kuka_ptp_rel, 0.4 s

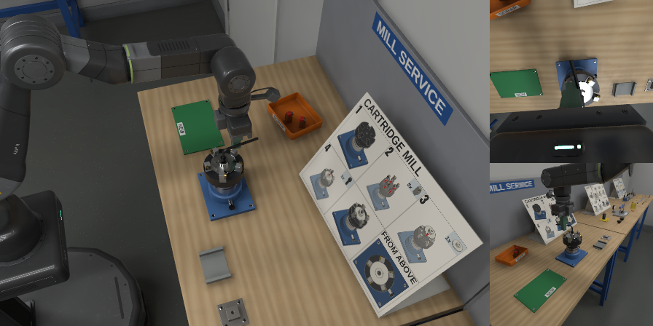R joints -1 41 57 0 82 3, 658 -52 174, 0 0 -100, -3 -100 0, 0. Torso joints 424. Camera 462 -712 1025, 19 56 -80, 95 -32 0

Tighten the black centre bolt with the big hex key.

PTP_REL {A1 5.18, A2 -1.02, A3 1.77, A4 0.02, A5 -0.75, A6 -5.19}
